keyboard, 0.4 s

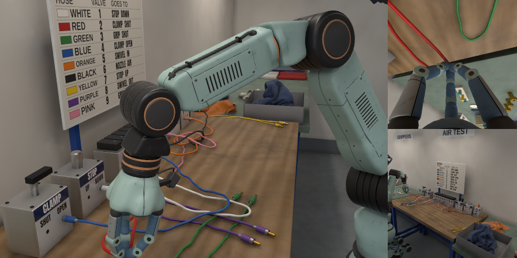R -116 375 496, -19 98 -7, 39 1 -92, 2, tips 0 -16 147, 4 -3 147, -5 -2 148. Base. Camera 461, 0 30 95, 100 1 0

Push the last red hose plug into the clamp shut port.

> d2 f3 w3 e1 l1 z48
